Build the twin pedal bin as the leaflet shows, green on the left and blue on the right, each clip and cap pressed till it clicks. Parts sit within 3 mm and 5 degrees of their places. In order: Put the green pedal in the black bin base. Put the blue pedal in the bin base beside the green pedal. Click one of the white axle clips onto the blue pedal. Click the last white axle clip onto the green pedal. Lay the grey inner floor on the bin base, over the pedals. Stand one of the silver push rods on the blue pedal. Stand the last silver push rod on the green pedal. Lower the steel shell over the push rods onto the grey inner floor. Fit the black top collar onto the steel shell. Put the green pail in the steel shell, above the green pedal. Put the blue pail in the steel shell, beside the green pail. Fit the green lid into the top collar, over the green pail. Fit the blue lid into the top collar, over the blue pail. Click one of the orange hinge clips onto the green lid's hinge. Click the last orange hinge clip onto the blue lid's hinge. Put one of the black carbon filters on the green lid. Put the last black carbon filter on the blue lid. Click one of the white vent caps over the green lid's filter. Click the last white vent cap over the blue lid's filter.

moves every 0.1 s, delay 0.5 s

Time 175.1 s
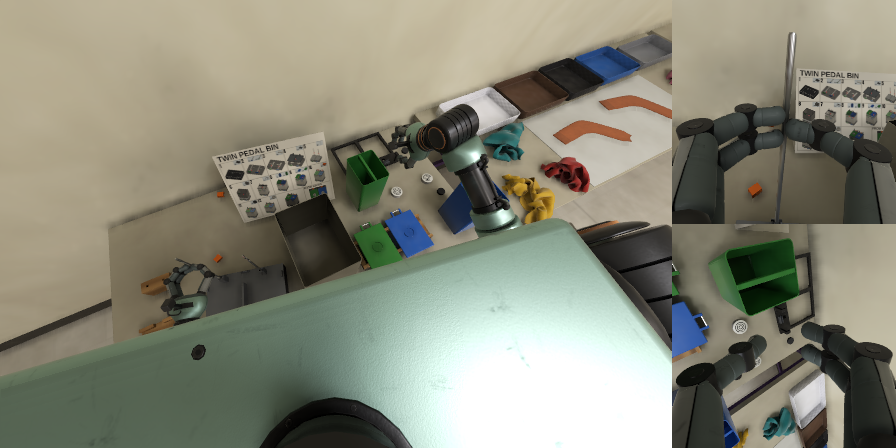C566 R548629369484581556478442578032t500475646i512524647m488524646e594616276 L399655289477502597597498523000t500509630i512493631m488492631e425607169

R500505499e500506500 L500505499e500506500
R500505499e500506500 L500505499e501506500
R500504499e500505500 L500505499e501506500
R500505499e500505500 L500505499e501506500
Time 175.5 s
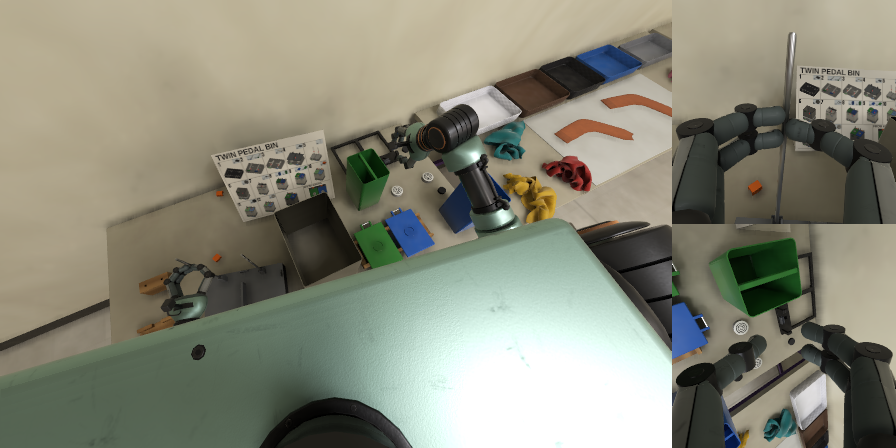C566 R548629369484581556478442578032t500475646i512524647m488524646e594616276 L399655289477502597597498523000t500509630i512493631m488492631e425607169

R501505499e501506500 L500505499e500506500
R501505499e501506500 L501505500e500506500
R500505499e500506500 L501504500e500506500
R500504499e500506500 L500504499e500506500
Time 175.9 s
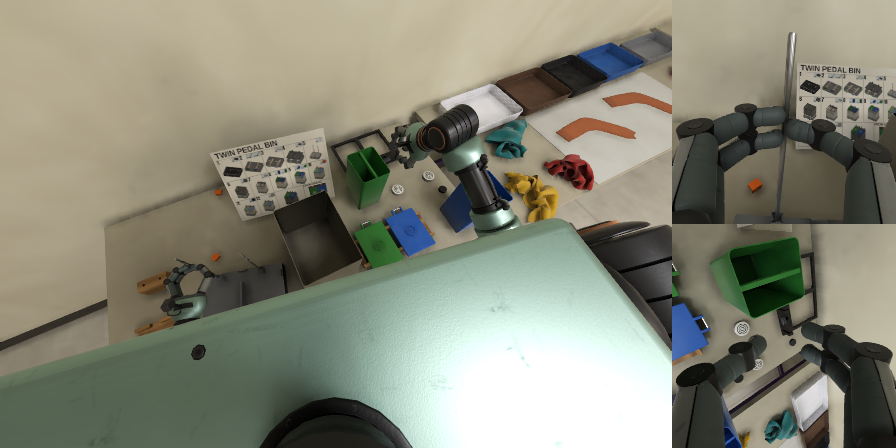C566 R548629369484581556478442578032t500475646i512524647m488524646e594616276 L398655288477502597597498523000t500509630i512493631m488492631e425607169

R500505499e500506500 L500505499e500506500
R500504499e500506500 L500505499e500506500
R500505499e500506500 L500505499e501506500
R500504499e500505500 L500505499e500505500
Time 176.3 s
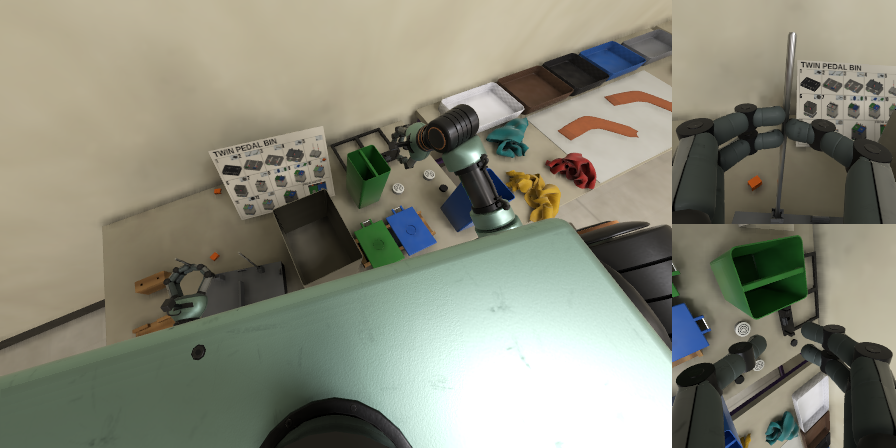C566 R548629368484581556478442578032t500475646i512524647m488524646e595616276 L399655289477502597597498523000t500509630i512493631m488492631e425607169

R500505499e500505500 L500505499e501506500
R500505499e500505500 L500504499e500505500
R501505499e500505500 L500504499e500505500
R501504499e500505500 L500504499e500505500
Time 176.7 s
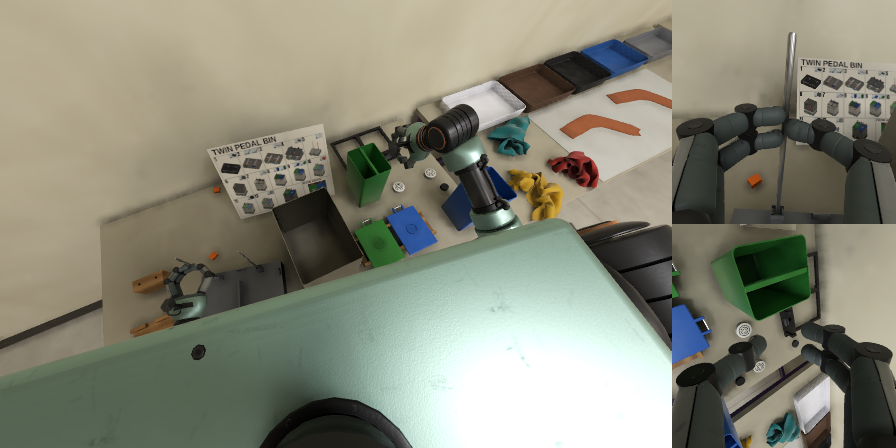C566 R548629368484581556478442578032t500475646i512524647m488524646e594615276 L399655289477502597597498523000t500509630i512493631m488492631e425606169

R500504499e500505500 L500504499e501505500
R500504499e500505500 L500504499e501505500
R500504499e500505500 L500504499e501505500
R500503499e500505501 L501504499e501505500
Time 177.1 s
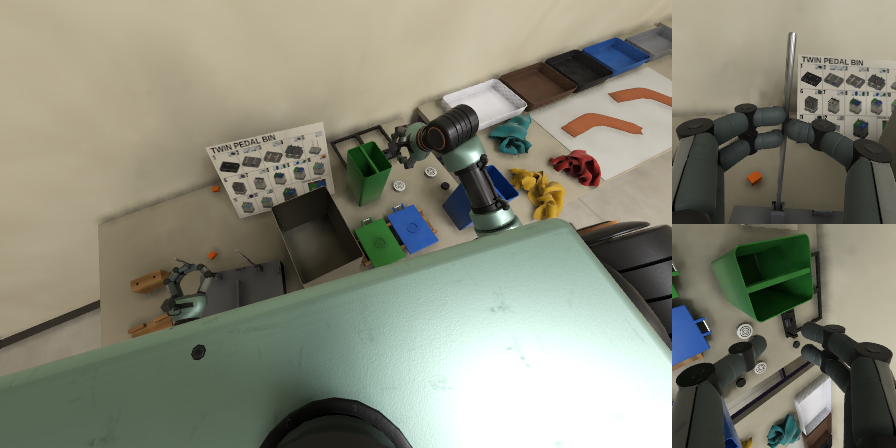C566 R548629368484581556478442578032t500475646i512524647m488524646e594616276 L398655289477502597597498523000t500509630i512493631m488492631e425607169

R500503499e500505501 L501504499e501505500
R500503499e500504500 L500503499e500504500
R501503499e500504500 L500503499e500504500
R500503499e500504500 L500503499e500504500
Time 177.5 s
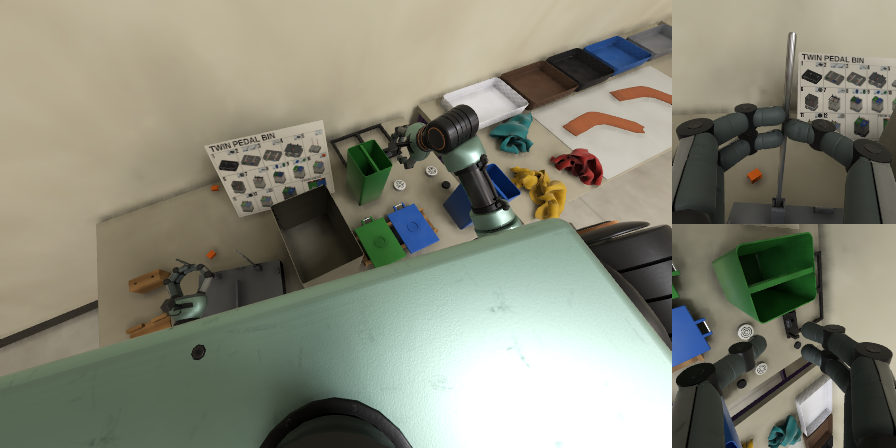C566 R548629368484581556478442578032t500475646i512524647m488524646e594615276 L398655289477502597597498523000t500509630i512493631m488492631e425606169

R500503499e500504500 L500503500e500504500
R500502500e500503500 L500502500i500503498m500503498e500504500
R500502500e500503500 L500502499e500503500
R500502499e500503500 L500502499e500503500
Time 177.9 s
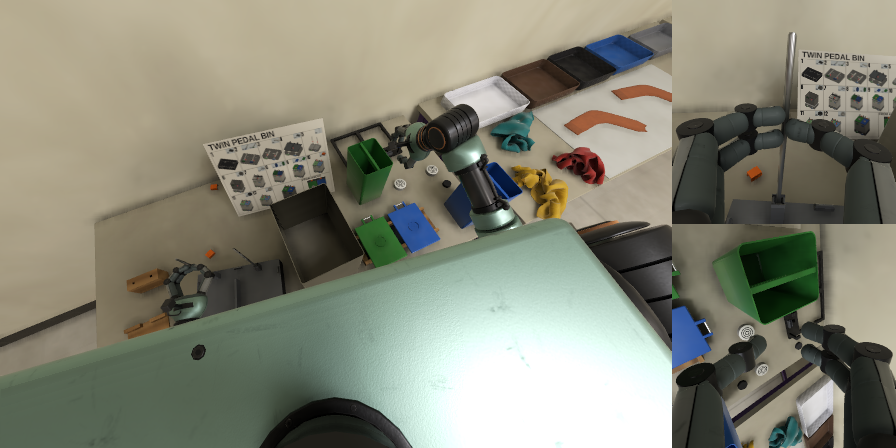C566 R548629368484581556478442578032t500475646i512524647m488524646e594615276 L399655288477502597597498523000t500509630i512493631m488492631e425607169

R500502499e500503500 L500502499
R501502499 L500502499
R500498499 L500499499
hold
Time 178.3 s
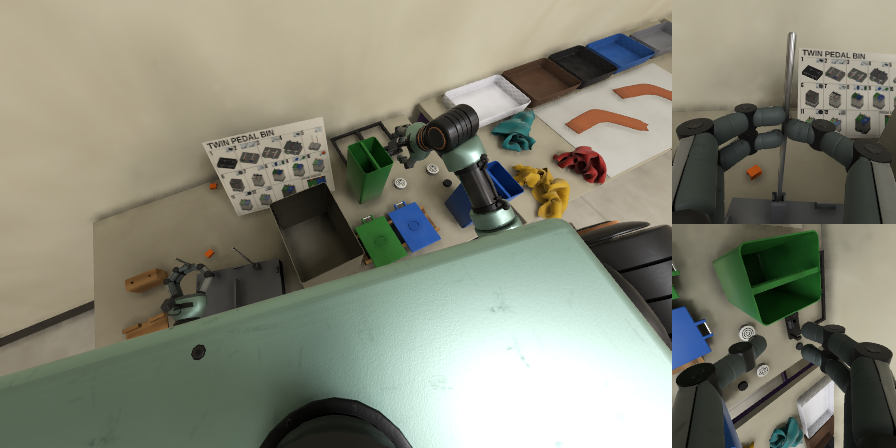C566 R548629369484581556478442578032t500475646i512524647m488524646e594616276 L399655289477502597597498523000t500509629i512493631m488493631e425607169

hold
hold
hold
Lt500497498i500502499m500502499
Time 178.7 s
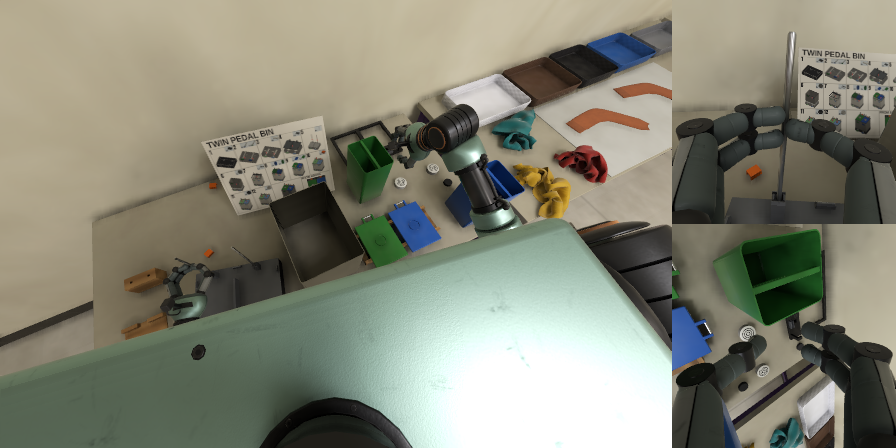C566 R548629369484581556478442578032t500475646i512524647m488524646e594616276 L398654289478502597597498523000t500509629i512493631m488493631e424607169

Lt500499500i500501500m500501500
Lt500501500i500499500m500499500
Lt500503500i500497500m500497500
Lt500504500i500496500m500496500
Lt500509500i500490500m500490500
Lt500509501i500490500m500490500
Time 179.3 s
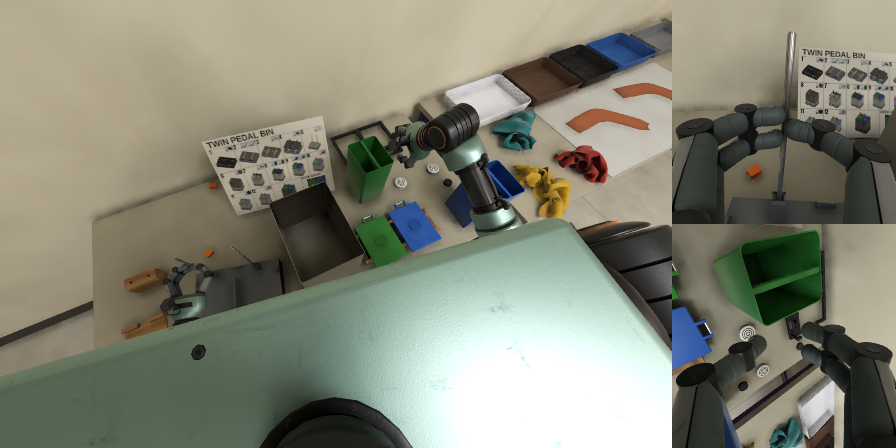C566 R548628368484581556478442578032t500475646i512524647m488524646e594616276 L398654289477502597597498523000t500509630i512493631m488492631e424606168

Lt500507500
hold
hold
hold
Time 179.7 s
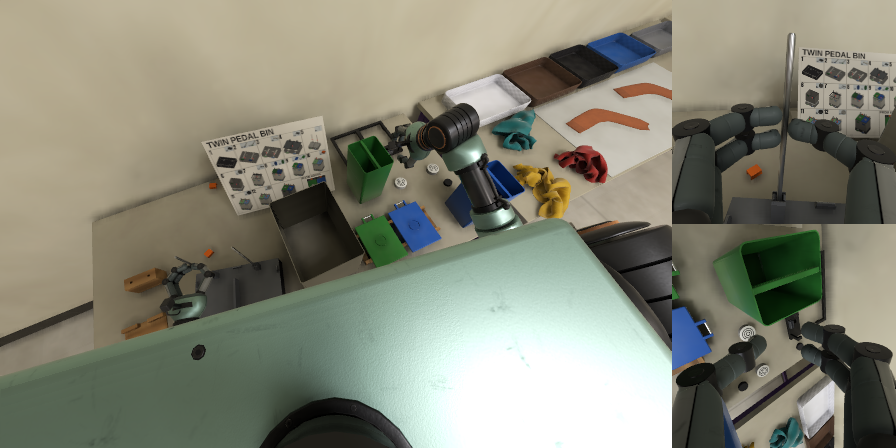C566 R548628368484581556478442578032t500475646i512524647m488524646e594616276 L398654289477502597597498523006t500513630i512490631m488489631e424606168

hold
hold
hold
B498500500
B488501500
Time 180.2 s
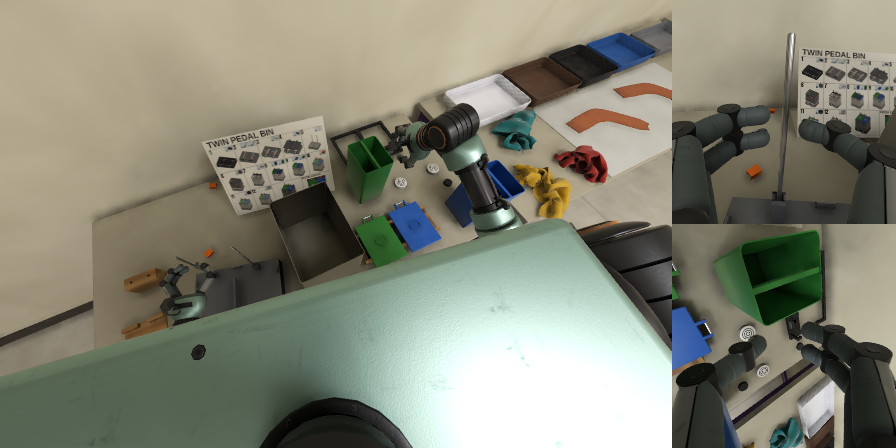C566 R548628368484581556478442578032t500475646i512524647m488524646e594616276 L398654289477502597597498523024t500521630i512480631m488480631e424606168

B472502500
B460502500
B458502500
B468502500
R500501502 B484501500
B492500496
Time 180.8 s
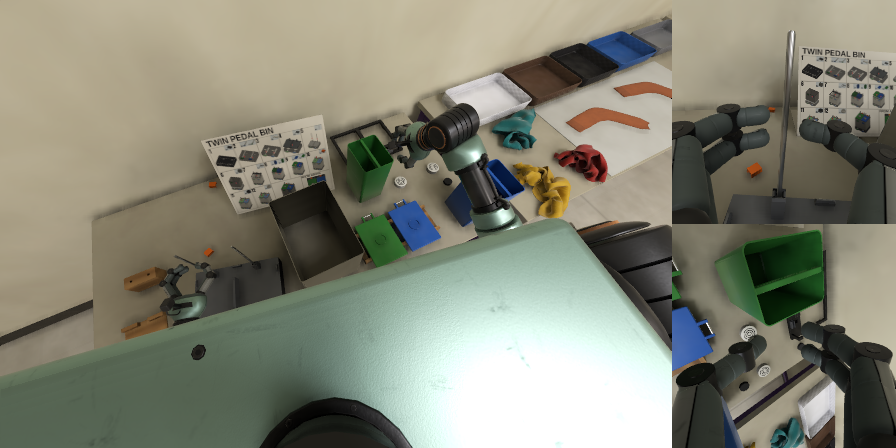C566 R548629368484582555478442579032t500475646i512524647m488524646e595615275 L399655288477503597597498523024t500521630i512480631m488480631e424606167

B488500488
B476501478
B464501468
B452502460
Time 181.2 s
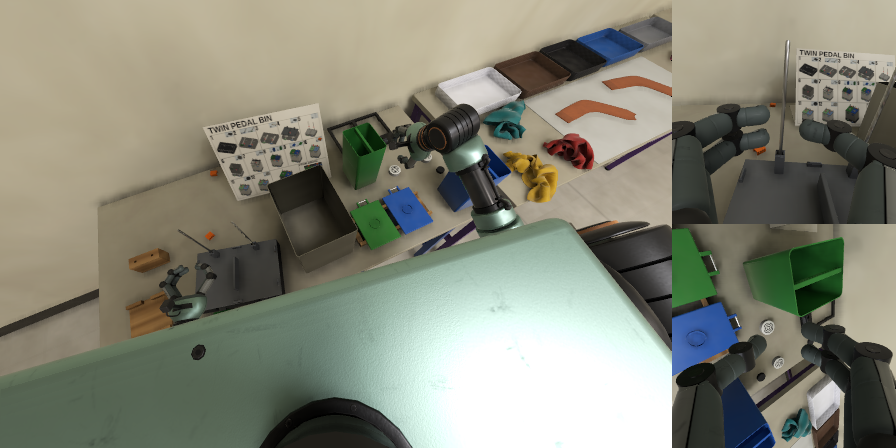C565 R547627370484581557478441578032t500475646i512524647m488524646e593616281 L398654291477501597597498523024t500521630i512480631m488480631e423607173

B445502454
B438503448
B434503444
B431504441
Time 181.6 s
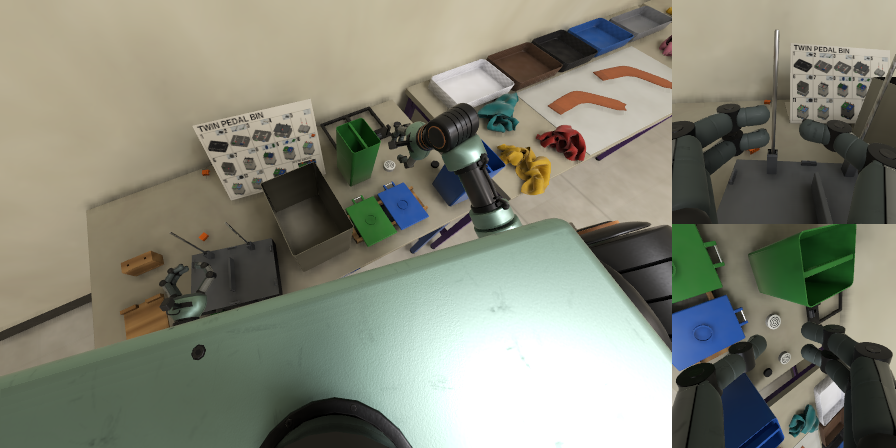C566 R548630367485582555478443579032t500475646i512524647m488524646e594615274 L399655287478503597597498523024t500521630i512480631m488480631e426606164

B430504440
B429505439
B433504443
L499500499 B437504446
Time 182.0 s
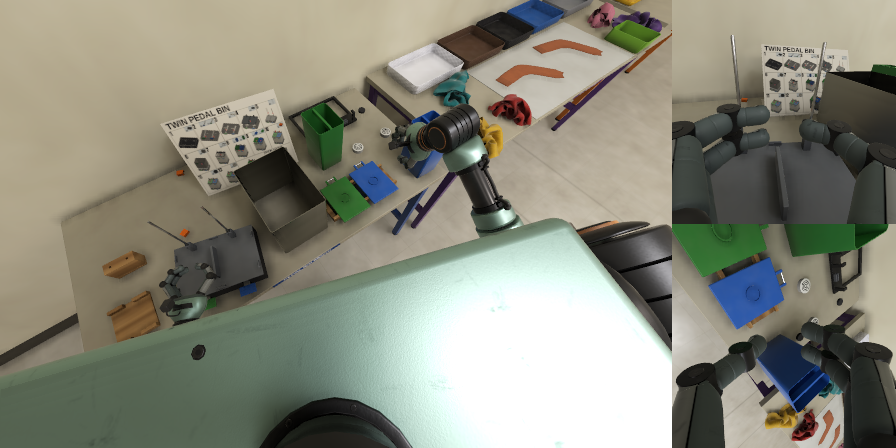C566 R548628368484581556478442578032t500475646i512524647m488524646e592615281 L398654289477502597597498523024t500521630i512480631m488480631e424606170

B443503451
B450502457
B458501464
B469501473
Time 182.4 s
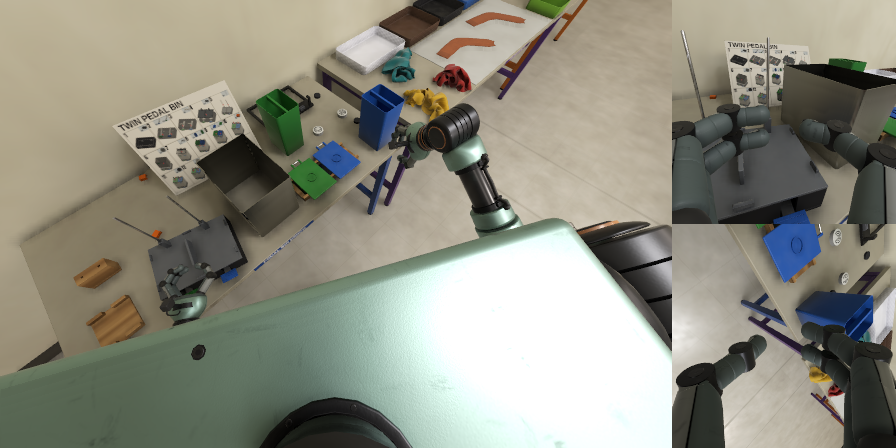C566 R547628368484581556478442578032t500475646i512524647m488524646e592615281 L398654289477502597597498523024t500521630i512480631m488480631e424606170

B479501482
B490500491
hold
hold
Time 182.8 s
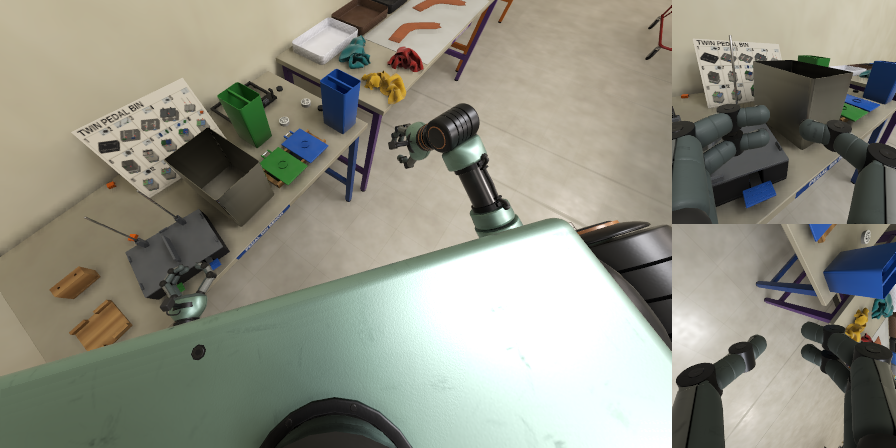C566 R548628369484581556478442578032t500475646i512524647m488524646e593616280 L398654289477502597597498523024t500521630i512480631m488480631e424607170

hold
hold
hold
hold
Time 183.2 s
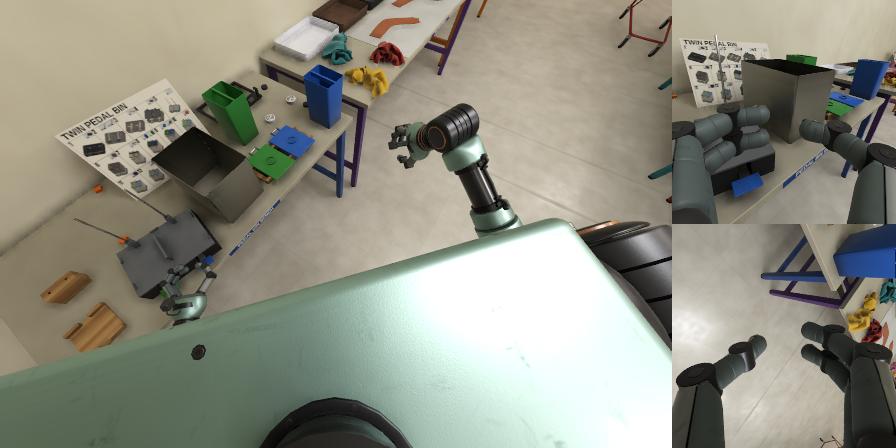C565 R548628369484581556478442578032t500475646i512524647m488524646e594616278 L398654289477502597597498523024t500521630i512480631m488480631e424607170

hold
hold
hold
Lt500507504i500493504m500493504
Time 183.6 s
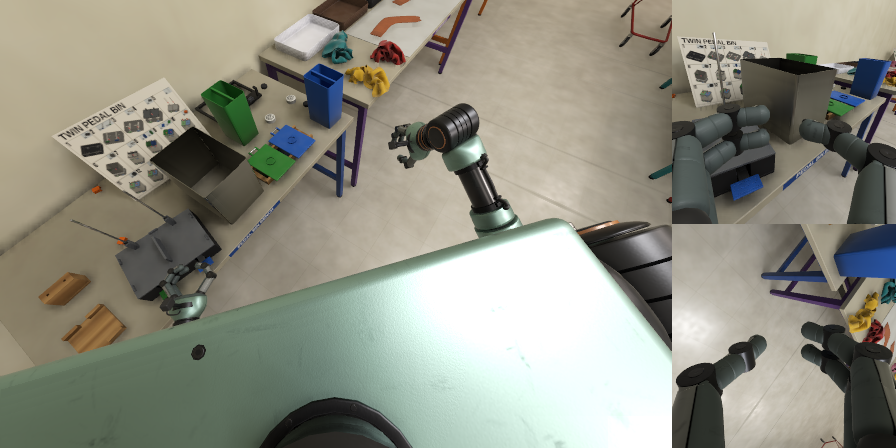C566 R548629368484581556478442578032t500475646i512524647m488524646e594616276 L399654289477502597597498523024t500521630i512480631m488480631e424606168

Lt500530512i500469513m500469513
Lt500558506i500439508m500439508
Lt500568492i500431494m500431494
Lt500549486i500451487m500451486
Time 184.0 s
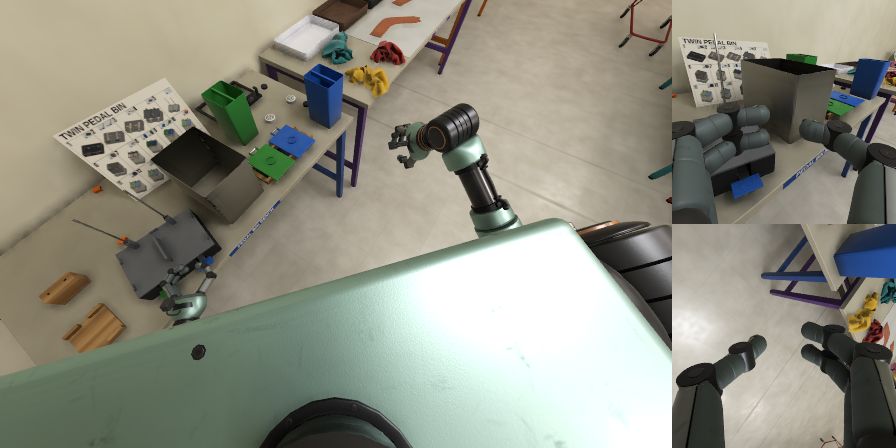C566 R548629369484581556478442578032t500475646i512524647m488524646e594616276 L399654289477502597597498523024t500521630i512480631m488480631e424606168

Li500476488
Lt500510493i500489493m500490493
Lm500495496
Lt500499501i500502501m500502501
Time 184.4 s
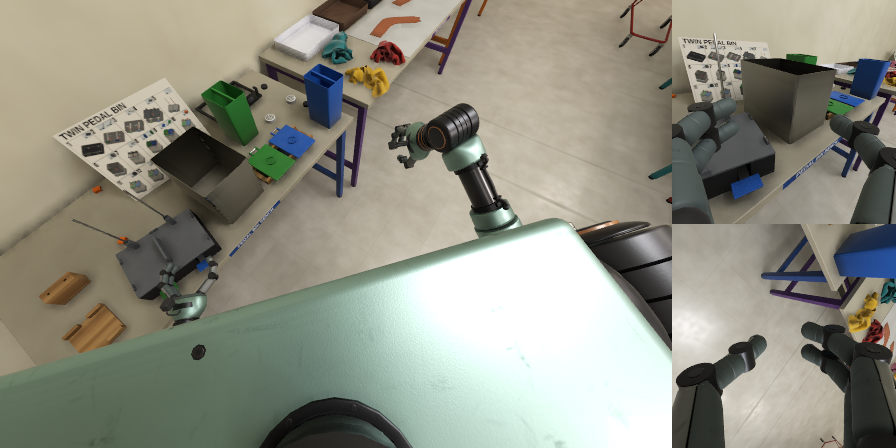C566 R548629369484581556478442578032t500475646i512524647m488524646e594616276 L399654289477502597597498523110t500564641i512436644m488436645e424606168

L500497505t500489509i500513508m500512507
L500495513500501500500t500488510m500513508
L500491524500502499500t500488510i500511507m500512508
L500488534500503499500t500489509i500509506m500511508
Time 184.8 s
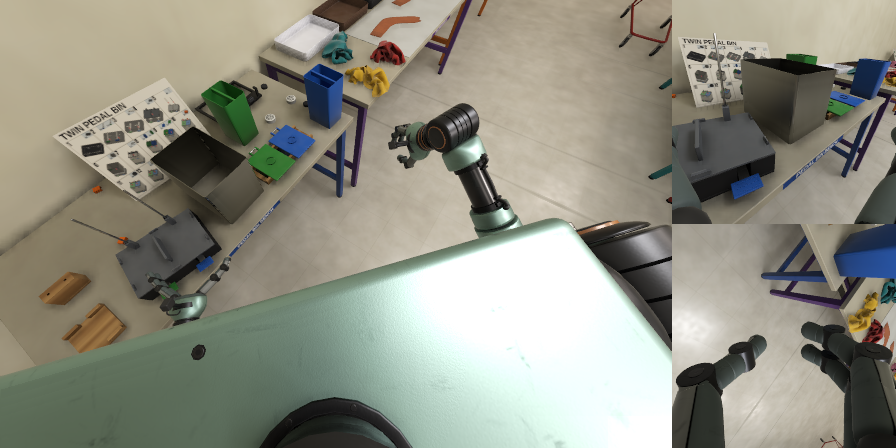C566 R548629369484581556478442578032t500475646i512524647m488524646e594616276 L399654289477502597597498523126t500601627i512399630m488400630e424606168

L500485541500503500500t500488508i500513508m500512507
L499484543500502500500t500494503i500507504m500505503
L498481543500502499500t500496501i500502501m500503501
L497479543t500498501i500501501
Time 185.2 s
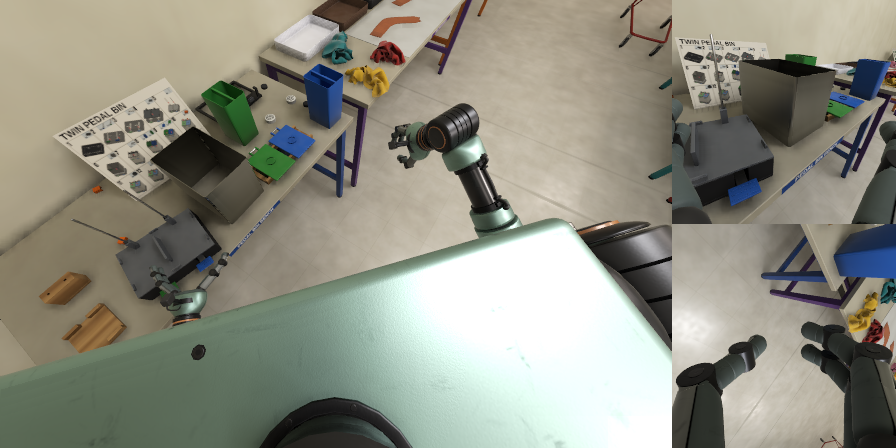C566 R548629369484581556478442578032t500475646i512524647m488524646e594616276 L398653293478502598598498522126t500592635i512409636m488410637e424607170

L495478542499501500500t500489504i500508503m500508503
L493479539498500500500t500480507i500516506m500515506
L494482530t500502499i500500501m500498499
L497488517t500508497i500496499m500496499
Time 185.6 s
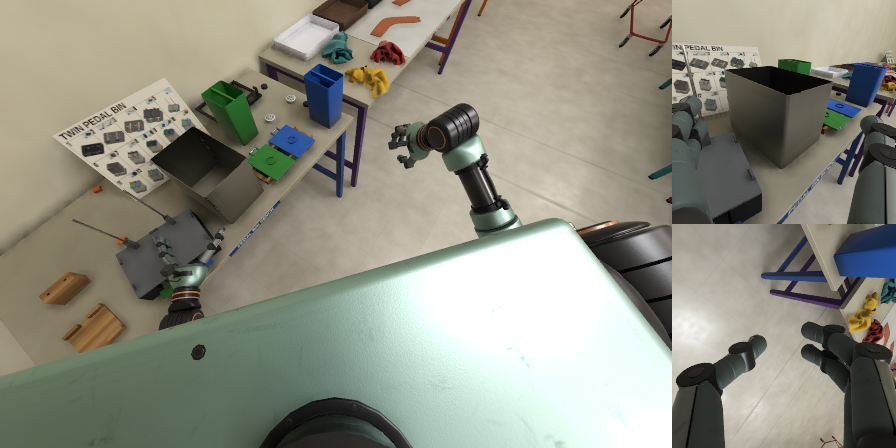C566 R548629368484581556478442578032t500475646i512524647m488524646e594616276 L398646312482502598598497518126t500580642i512420643m488421643e423616181

L498490511
L497491509500499499500
L497491509t500501500
L497491509499499500500
